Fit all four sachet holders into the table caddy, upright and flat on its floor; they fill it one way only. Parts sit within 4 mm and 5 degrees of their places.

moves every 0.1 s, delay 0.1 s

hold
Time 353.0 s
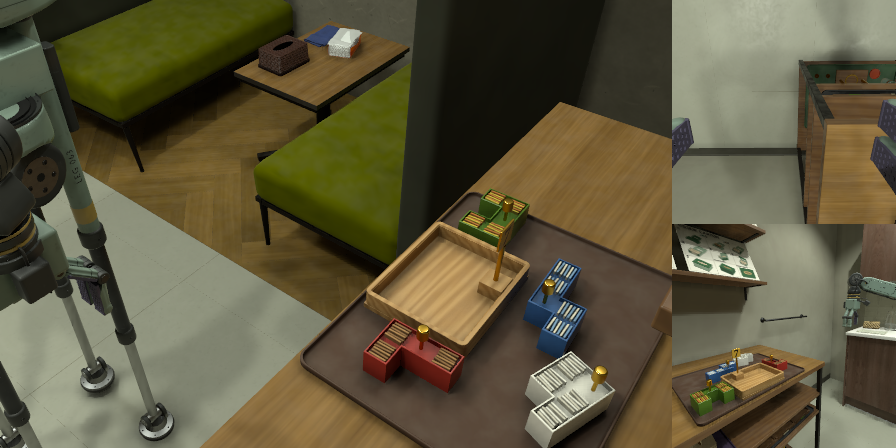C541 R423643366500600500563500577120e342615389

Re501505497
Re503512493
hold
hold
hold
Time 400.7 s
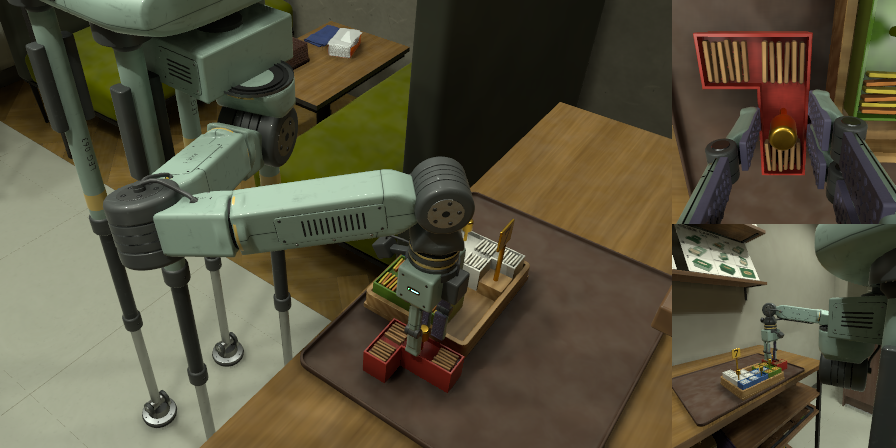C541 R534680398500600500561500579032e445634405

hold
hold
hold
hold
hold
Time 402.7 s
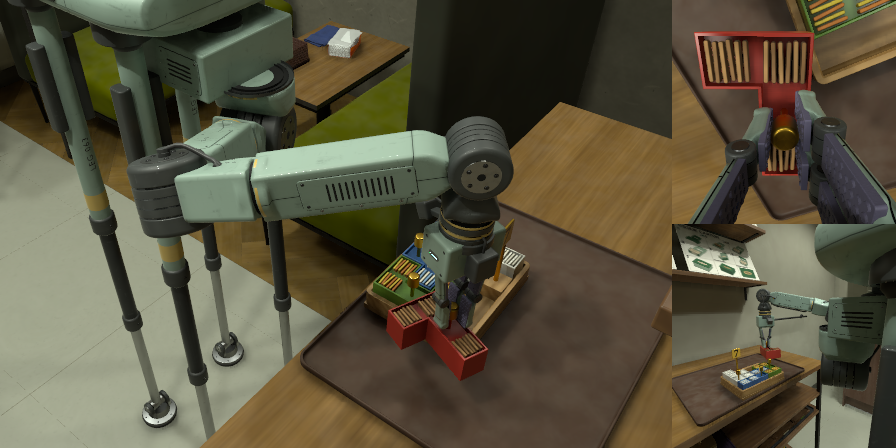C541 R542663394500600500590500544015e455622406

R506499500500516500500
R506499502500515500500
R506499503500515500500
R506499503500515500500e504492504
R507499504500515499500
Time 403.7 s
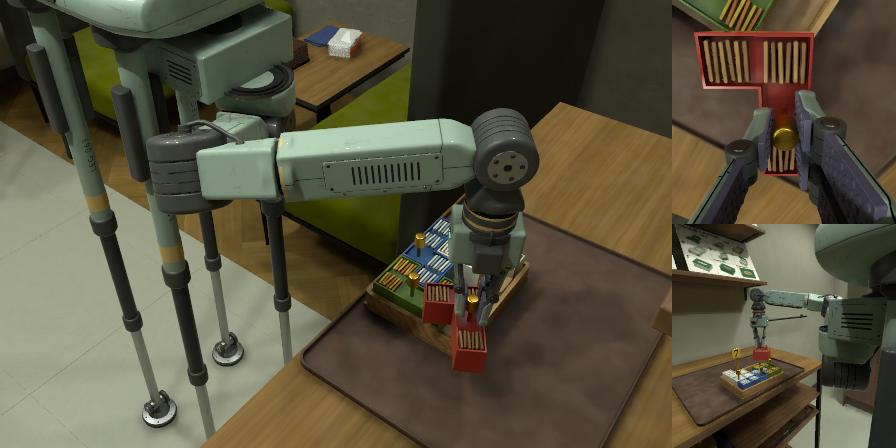C541 R549662397500600500599500487015e461616408

R508500508500515500500
R507499509500515500500
R506500511500516500500
R506501513501516500500e505502499
R504501519501516500500e504508496
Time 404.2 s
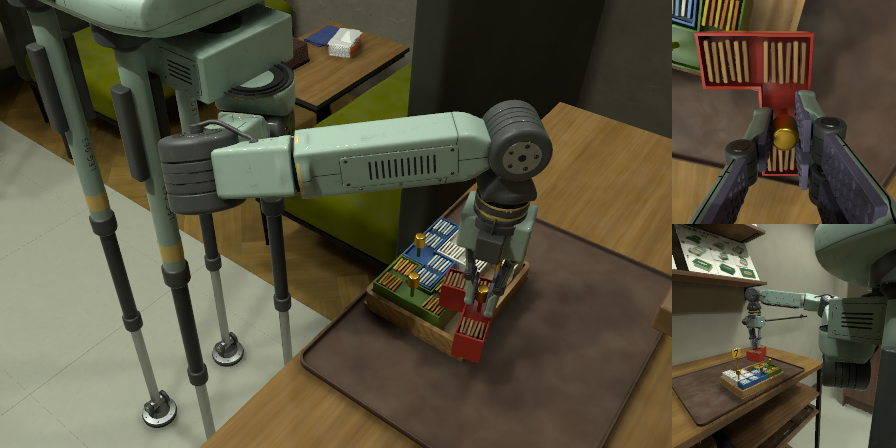C541 R553662401500600499591500458015e464615408

R502501523500516500500
R501502523500511500500
R501502522501506500500
R501503517501503500500
R500502512
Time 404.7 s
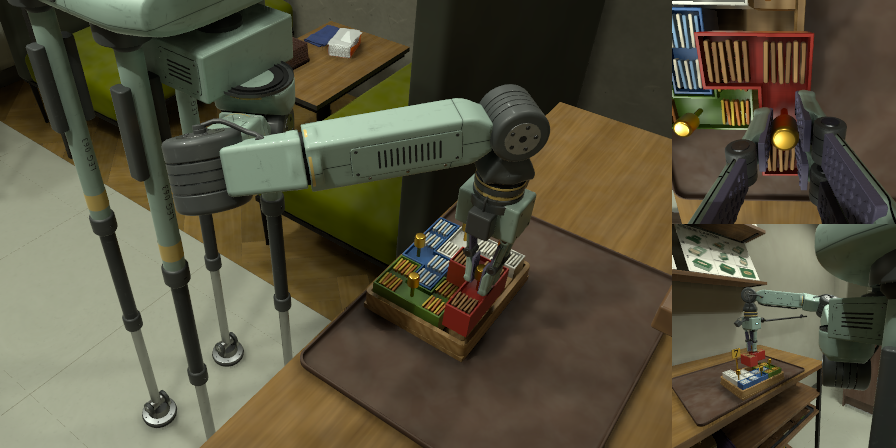C541 R555663413500600500579500438015e466616408

R500500507
hold
hold
hold
R500501501
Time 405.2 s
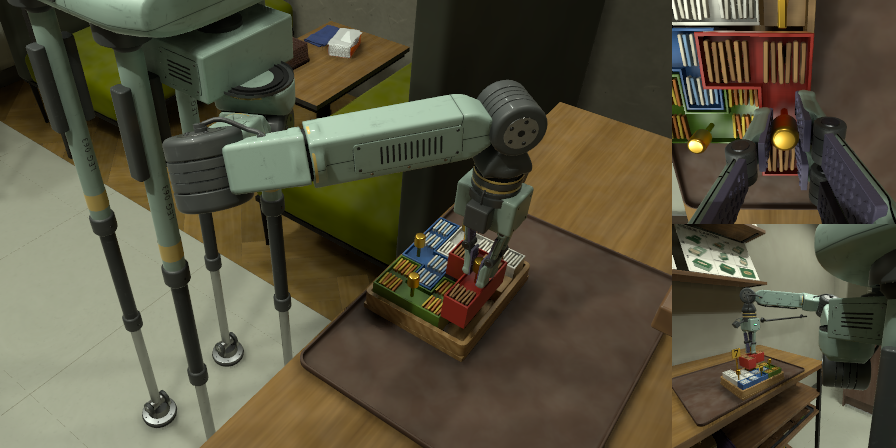C541 R555664416500600500578501437015e466615408

R500503501
R500505501
R500505500
R500506500
R500506500
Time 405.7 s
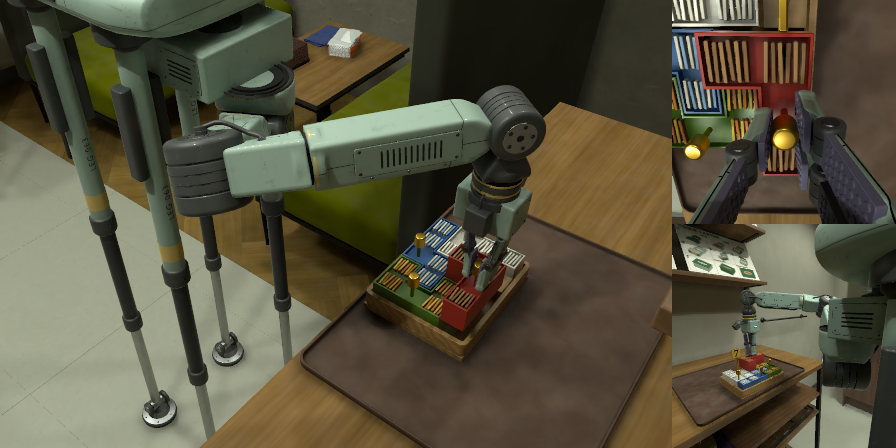C541 R555666417500600500578501437015e466616407

R500505500
R500503501
hold
R500500500
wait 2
R500501500
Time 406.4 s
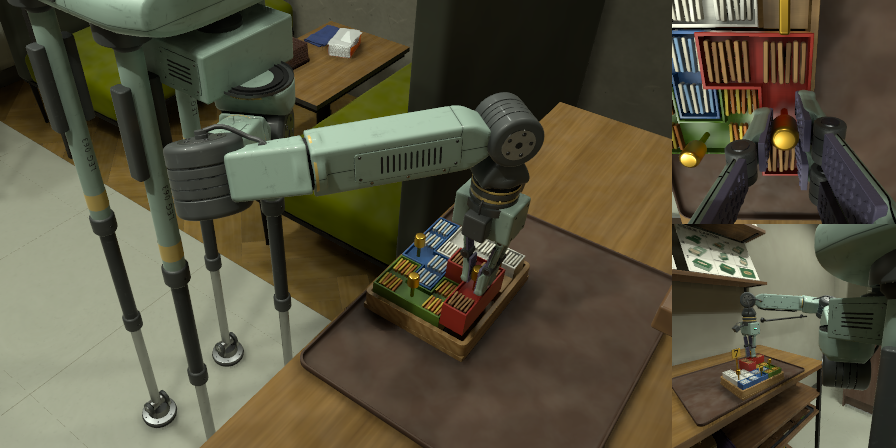C541 R555668417500600500578501437015e466617407

R500502500
R500504500
R500504500
R500505501
R500505501
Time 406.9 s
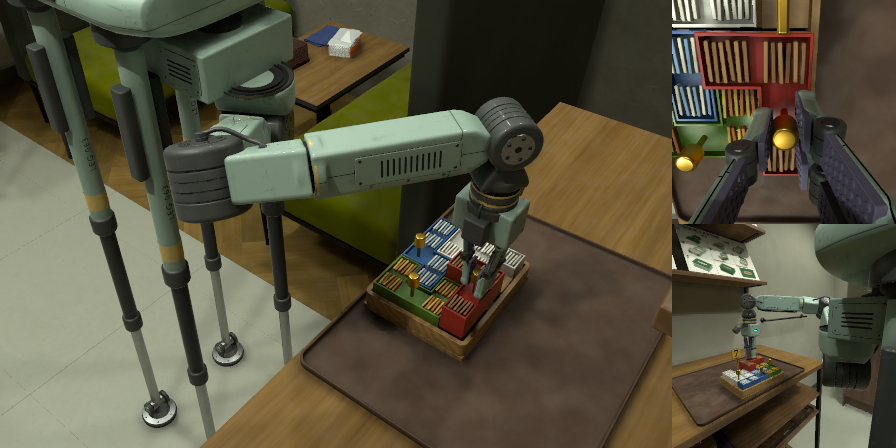C541 R555670417500600500578501437015e466618407

R499503500
R499502500
R500501500
hold
hold
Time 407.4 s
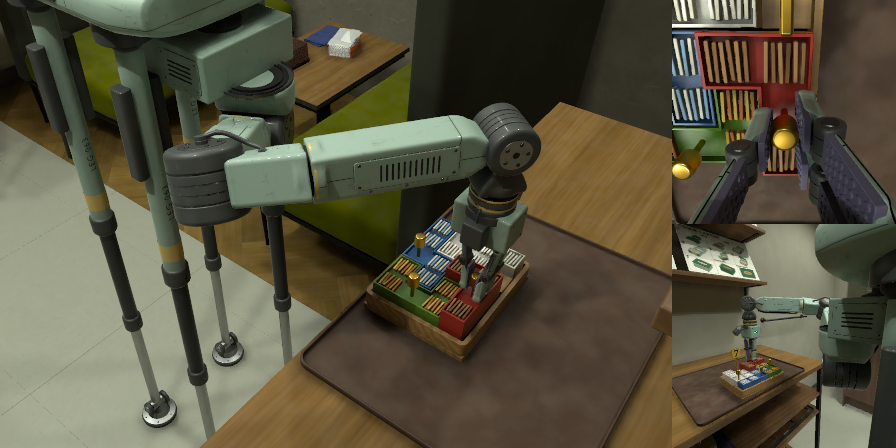C541 R555672417500600500578501437015e466619406

hold
R500501500
R500503500
R500505500
R500507500
R500507500
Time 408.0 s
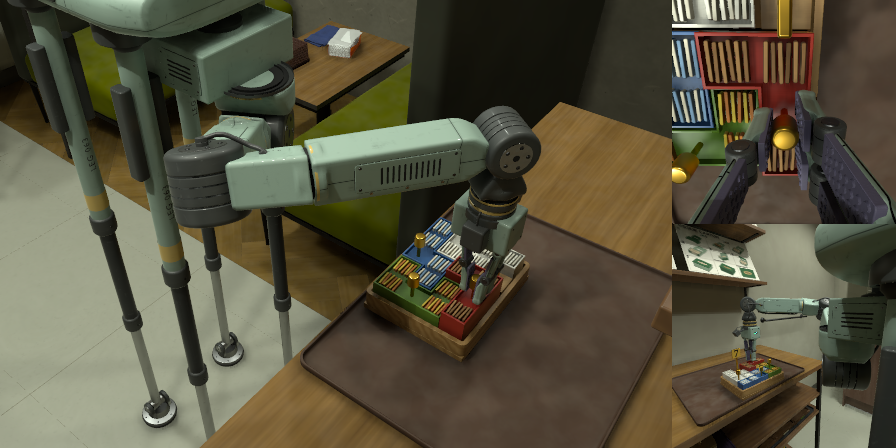C541 R555674417500600500578501437015e466619406

R500506501
R500504501
R500503500
hold
hold
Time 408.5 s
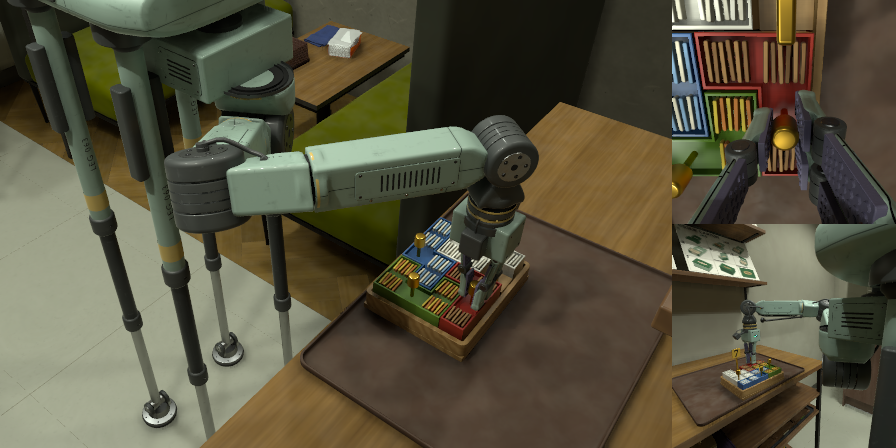C541 R555677417500600500578500437015e466620406

R499502500500500500520
hold
hold
hold
hold
hold
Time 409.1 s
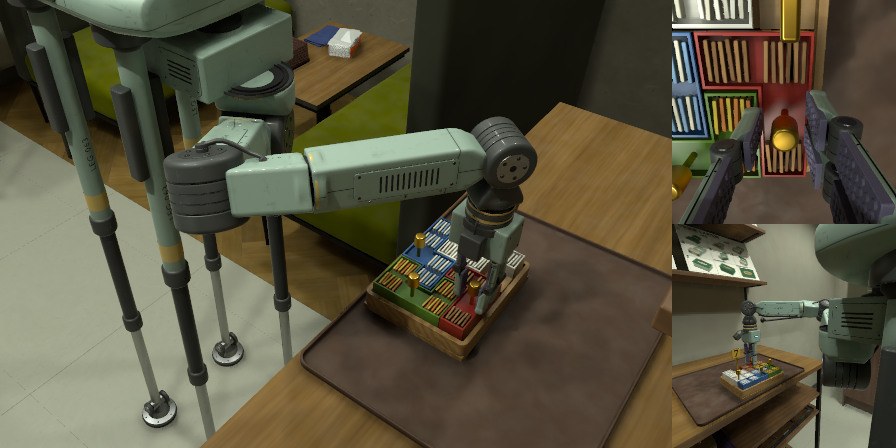C541 R555677417500600500578500437035e465621405

hold
hold
R501489500
R501477499499500500505
R499467500
R498462503500500500512
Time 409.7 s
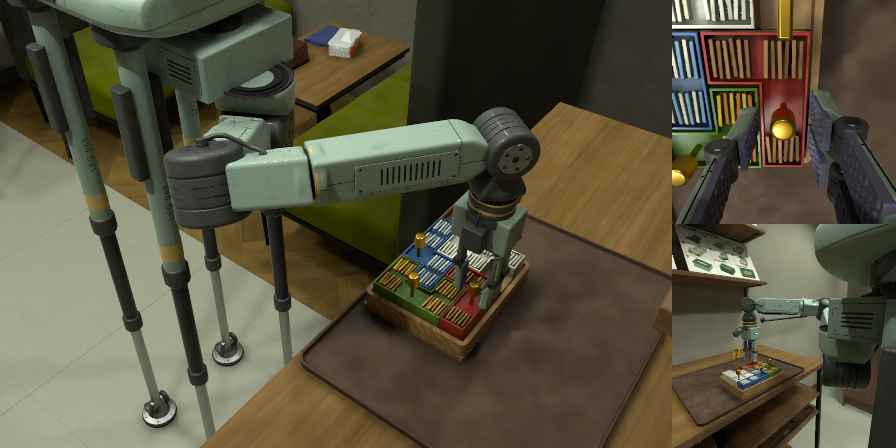C541 R555672417500600500578500437037e466618406

R498456510e506495502
R498456516500500500517
R500463518
R501471520500500501521
R502476521
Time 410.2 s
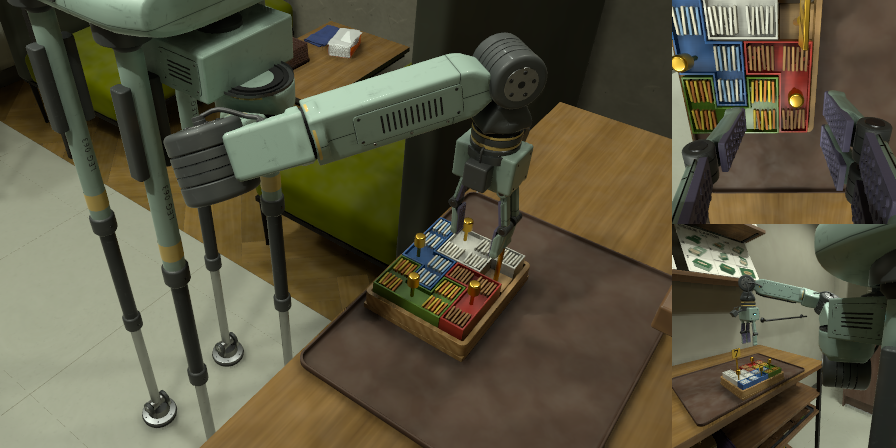C541 R554650423500600499578499437059e468612409

R504480521501500500519
R505483523
R506485524500500500525e515496503
R508487525
R509490526500500500522e520499503
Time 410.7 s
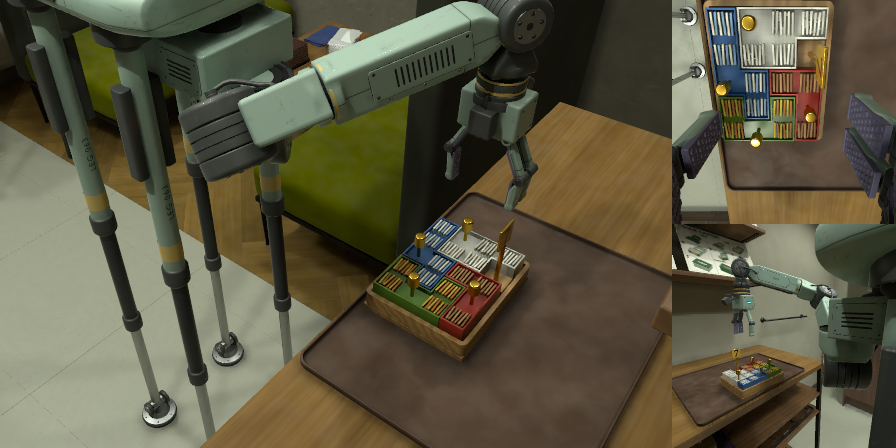C541 R556639435500600500578500437091e473606413

R509493526
R509496522501500500511
R508498518e515499502
R506499513500500500500e514504499
R504500507
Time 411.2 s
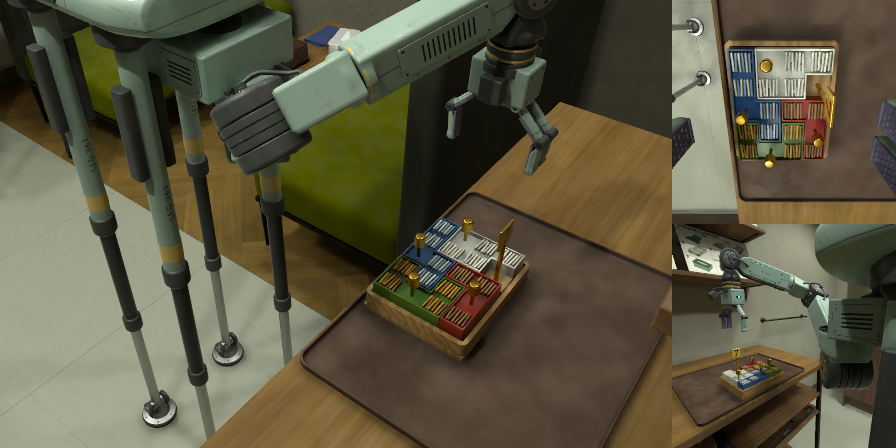C541 R561635448500600500578500437120e483605415

hold
hold
hold
hold
hold
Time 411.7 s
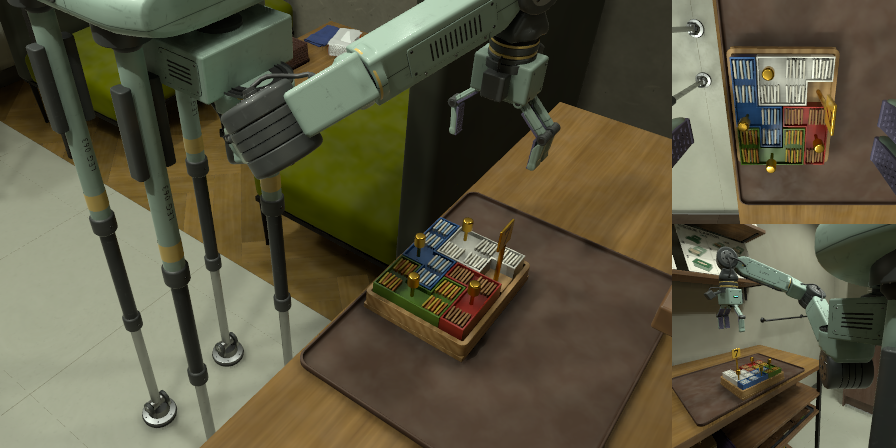C541 R562635449500600500578500437119e485606414

hold
hold
hold
hold
hold
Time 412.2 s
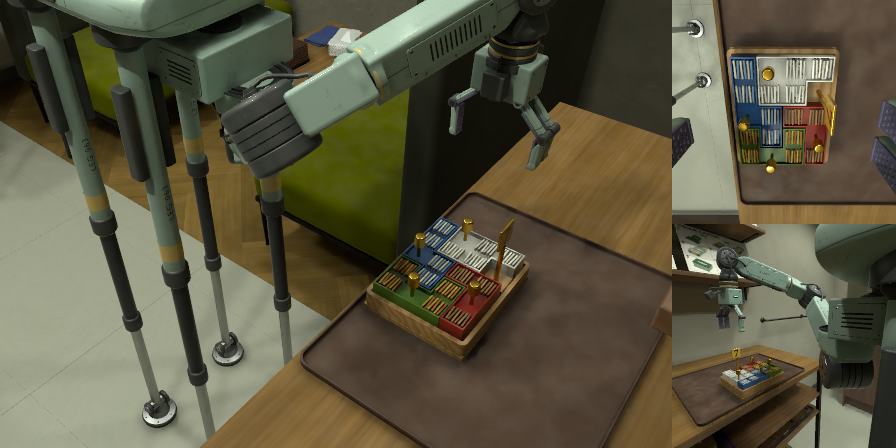C541 R562635449500600500578500437119e485606414

done
